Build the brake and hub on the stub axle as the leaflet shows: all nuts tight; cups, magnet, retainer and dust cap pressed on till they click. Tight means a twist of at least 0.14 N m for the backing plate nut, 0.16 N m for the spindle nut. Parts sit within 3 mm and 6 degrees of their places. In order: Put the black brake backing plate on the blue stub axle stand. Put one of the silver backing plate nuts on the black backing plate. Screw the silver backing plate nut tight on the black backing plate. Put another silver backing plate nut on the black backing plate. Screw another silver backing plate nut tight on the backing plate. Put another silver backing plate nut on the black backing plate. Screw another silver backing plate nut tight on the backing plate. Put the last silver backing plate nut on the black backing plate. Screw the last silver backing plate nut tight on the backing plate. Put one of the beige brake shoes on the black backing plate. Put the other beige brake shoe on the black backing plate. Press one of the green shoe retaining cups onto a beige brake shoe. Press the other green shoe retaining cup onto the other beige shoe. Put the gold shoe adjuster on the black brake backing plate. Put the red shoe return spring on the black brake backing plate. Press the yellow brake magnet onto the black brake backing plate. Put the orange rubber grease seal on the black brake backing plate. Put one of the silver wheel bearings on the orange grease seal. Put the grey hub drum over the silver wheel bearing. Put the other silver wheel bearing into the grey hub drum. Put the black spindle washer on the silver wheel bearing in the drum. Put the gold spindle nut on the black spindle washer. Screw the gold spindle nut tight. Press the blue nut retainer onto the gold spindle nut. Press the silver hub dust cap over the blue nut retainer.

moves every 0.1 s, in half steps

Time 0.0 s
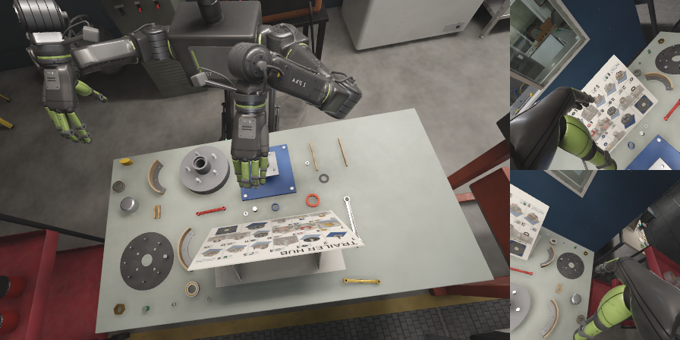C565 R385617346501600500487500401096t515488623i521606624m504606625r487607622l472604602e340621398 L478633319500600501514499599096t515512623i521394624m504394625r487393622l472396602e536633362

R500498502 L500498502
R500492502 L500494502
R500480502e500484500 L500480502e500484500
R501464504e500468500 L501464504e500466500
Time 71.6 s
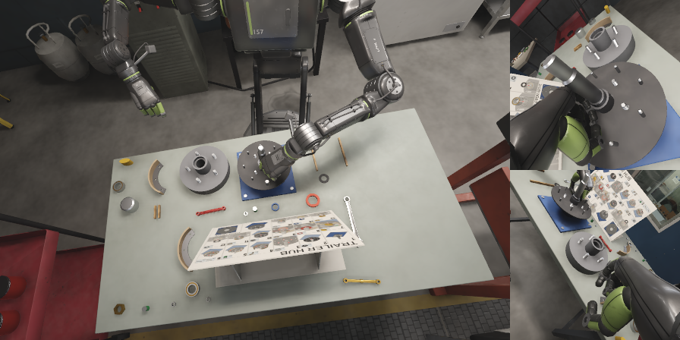C565 R391681398500600500557500418014t517526606i517568608m506544574r490540566l479539560e368624490 L491705344500600502596499528000t519465605i522444607m506456569r491459561l479460556e578663388

L500494496500462502500t499503501i503495500m500500502e501522514
L502494500500426502500
L504496502498406502500t499501500i502498500e492540523
L504498502498398502500t499501500i499498501m500500501r500500501l500500501
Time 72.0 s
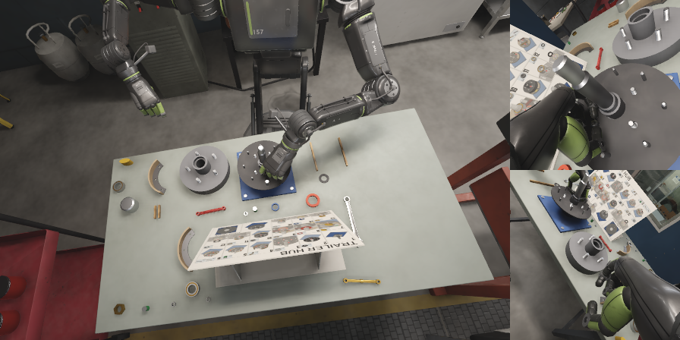C565 R391681398500600500557500418014t517526606i517568608m506544574r490540566l479539560e368624490 L491705344498600502568500574004t518467606i525439607m506456571r491460563l479461557e578669391

L502498502498398502500t499501500
L504498504500404500500i496500501m500500503r499500503l500500503
L502498504498434500500t500499500i495500500
L502498502498474500500t501492497i497506497m499500500r499500500l501500500
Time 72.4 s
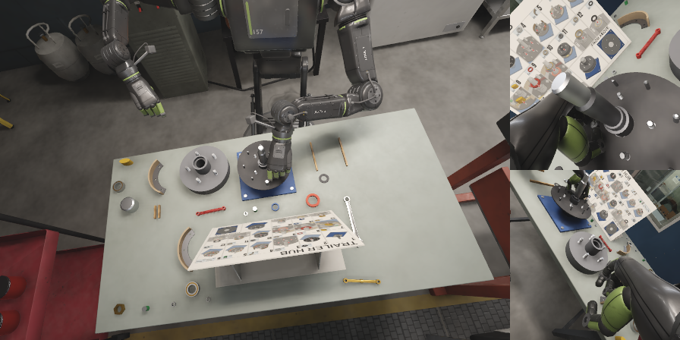C565 R391681398500600500557500418014t517526606i517568608m506544574r490540566l479539560e368624490 L491705344497600500518500598006t517468606i519439607m506456574r490460566l479461560e568676393

L502498500500530498500t502485493i500513493m500500497r500500497l500500497
L500498500500578498500t502481490i502515491l501500497
L500496498500600500500t501486493i502511495m501500497r500500497l501500497
L500496500502604500500m500500497r500500497
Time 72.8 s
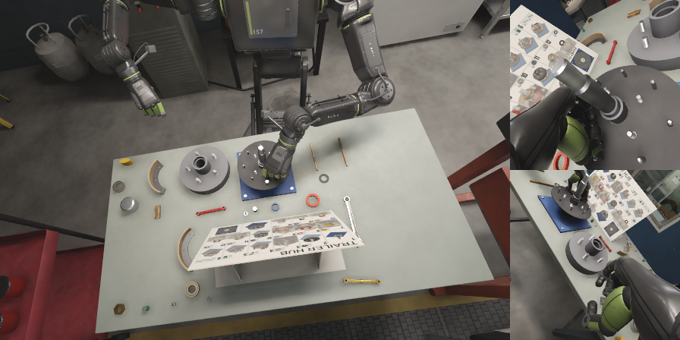C565 R391681398500600500557500418014t517526606i517568608m506544574r490540566l479539560e368624490 L491705344498600502567500574001t518465606i520441606m507456570r490460562l479461556e576672393

L498496500500600500500t501488493i500509495m500500497l500500498
L498496500500596500500t501490494i501508496m500500497r500500498l500500498e503454472
L498496498500566502500t501495498i501504499m501500500r500500499l500500499
L500496498500524502500t500501500i500499500m500500502r500500501l500500501
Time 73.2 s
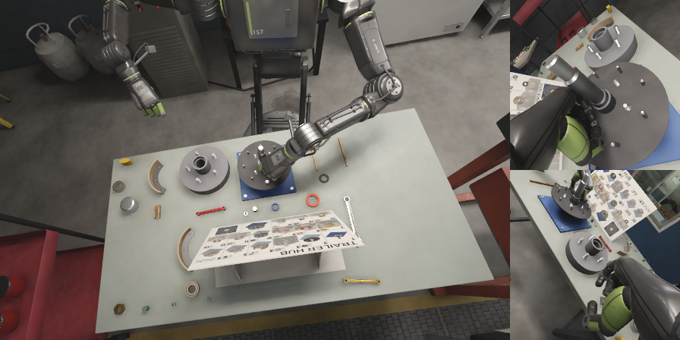C565 R391681398500600500557500418014t517526606i517568608m506544574r490540566l479539560e368625490 L491705344499600502596500528002t519466606i519442607m507456568r490460560l479461554e578664388

L500496500500476502500t499502500i500497500e501512508
L502498500500434500500e504532522
L504500502500410500500t499501500i500498500
L504498504498400502500
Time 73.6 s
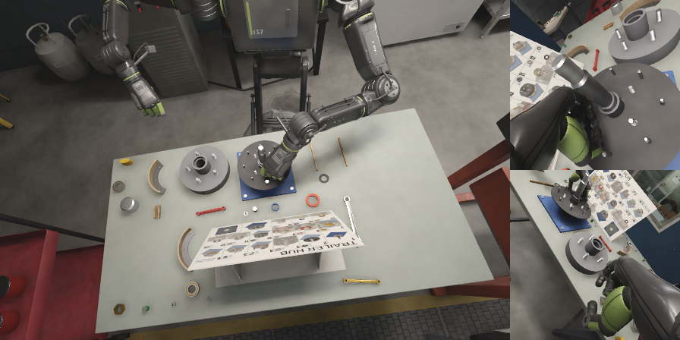C565 R391681398500600500557500418014t517526606i517568608m506544574r490540566l479539560e368624490 L491705344498600502572499570006t517468606i519439606m506456569r490460561l478460555e578668391

L504498504498398502500
L503498506500398502500i500500501m500500503r500500503l501500502
L503498506498422500500t501497499i499500501m500500505r500500505l501500504
L502496502498462500500t501490496i500506498m500500502r500499502l500500502
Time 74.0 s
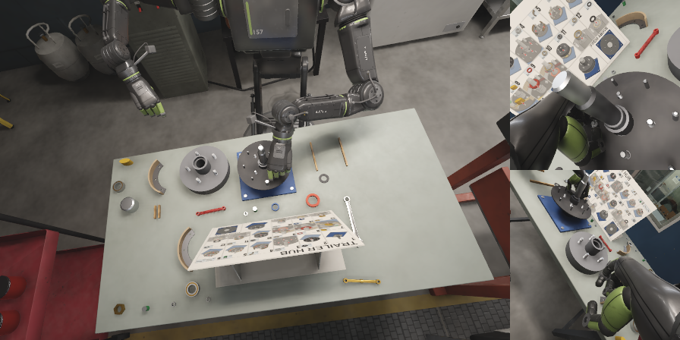C565 R391681398500600500557500418014t517526606i517568608m506544574r490540566l479539560e368624490 L491705345497600500518500598004t517467606i519439607m506457573r490460565l479461558e569676393

L502498500500514498500t502484492i502513493m500500497r500499498l500499498
L500498498500566498500t502483490i502514491m500500497r500500497
L500498498500596500500t502487493i501509495m500500497r500500497
L496496500500604500500i498509496m500500497r500500497l501499498
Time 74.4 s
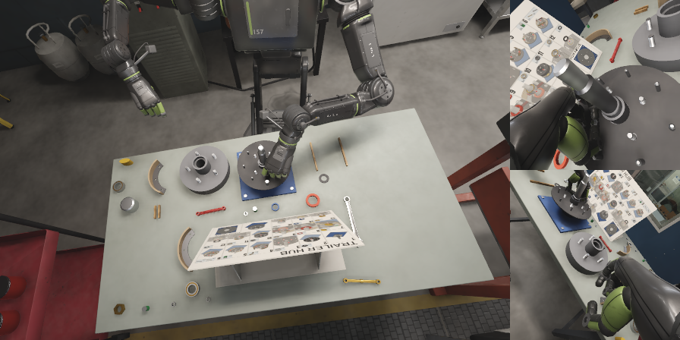C565 R391681398500600500557500418014t517526606i517568608m506544574r490540566l479539560e368624490 L491705344498600502563500578000t516464606i522441606m506456569r490460561l479460555e575672393

L496496500500602500500t504489494i496508496m500500497l500499498
L496496500500598500500i499508496m500500497r500500497l500499498e508456475
L496496500500578502500t501494497i500504498m500500499r500500499l500500499
Lt499499500i501500500m500500501r500500501l500501501
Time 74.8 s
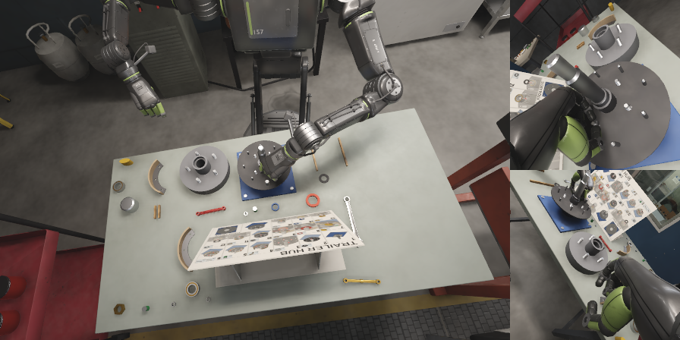C565 R391681397500600500557500418014t517526606i517568608m506544574r490540566l479539560e368624490 L491705344500600503596499528002t518466606i519442606m506456566r490460559l478459553e577664388

Lt498501500i501498500m500500502l500500501
Lt499503500i501496500l500500501
hold
hold
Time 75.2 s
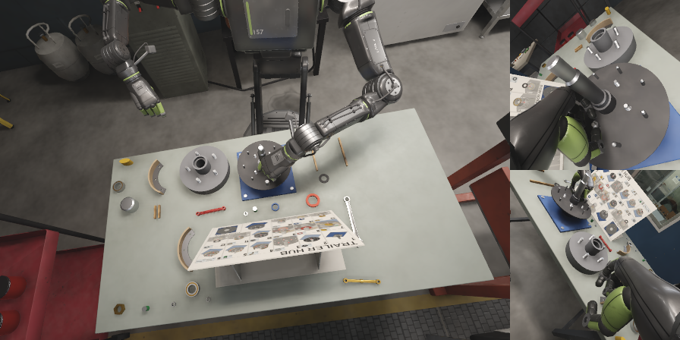C565 R391681398500600500557500418014t517526606i517568608m506544574r490540566l479539560e368624490 L490705344499600503596500528007t516469607i520438606m506456568r490460560l478459554e577664388

Lt500500499
L502498502500482500500
L504500502500446500500e506526518
L506500501500416500500
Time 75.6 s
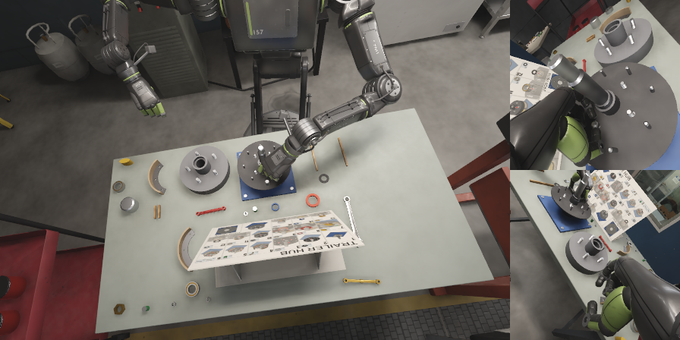C565 R391681398500600500557500418014t517526606i517568608m506544574r490540566l479539560e368624490 L491705344499600503586499552007t516469606i520438606m506456568r490460560l478459554e578666390

L504498504498402502500t499499500e484542522
L504496502498398502500t500499500m500500501r500500501l501500501
L504498504498398502500t501500500
L503500506498414500500t503500500i498500501m500500506r500500506l501502505
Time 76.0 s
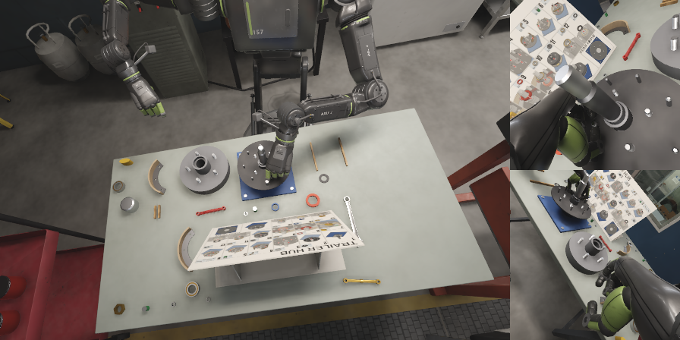C565 R391681398500600500557500418014t517526606i517568608m506544574r490540566l479539560e368624490 L491705344496600501529500596006t516468606i520438606m506456569r490460561l479459555e572675393

L502498504498452500500t502492497i499506498m500500504r500500503l500502503
L502498500500498498500t502484492i501514493m500499500r500499500l500501500
L502500500500550498500t503479488i503518489m500500497r500500497
L502500498500588498500t503482490i503514492m500500497r500500497l501499497
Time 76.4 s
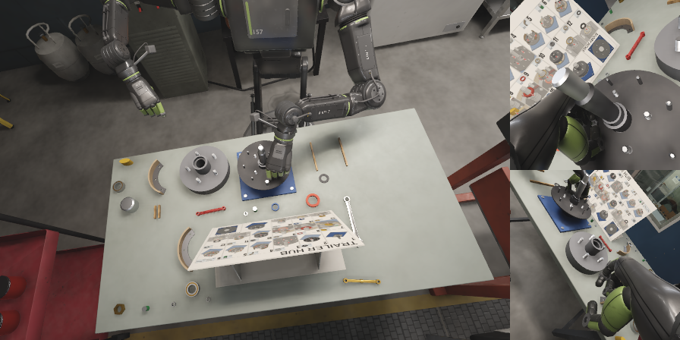C565 R391681398500600500557500418014t517526606i517568608m506544574r490540566l479539560e368624490 L491705345497600501541500591002t517465605i519441606m507456570r490460562l479461557e571675394

L500498498500604498500t502486493i502511494m500500497r500500497
L498500498500604498500i502510495m500500497r500500497l501499498
L496500498500600500500t501488494m500500497r500500497l500500498e514454475
L496498498500588502500t501492496i501506497
